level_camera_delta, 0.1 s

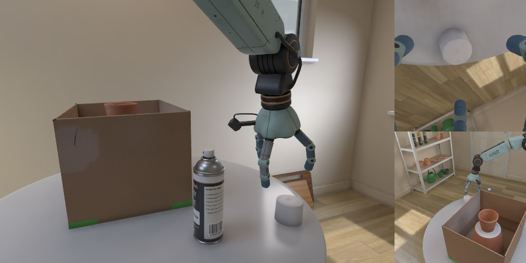R 187 194 525, 16 97 20, 63 -26 73, 114, tips 0 -65 147, 56 32 147, -57 33 147. Camera 337, 0 21 98, 100 0 0

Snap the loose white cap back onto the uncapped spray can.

R517526506504505495501t500500500i501501500m500500500
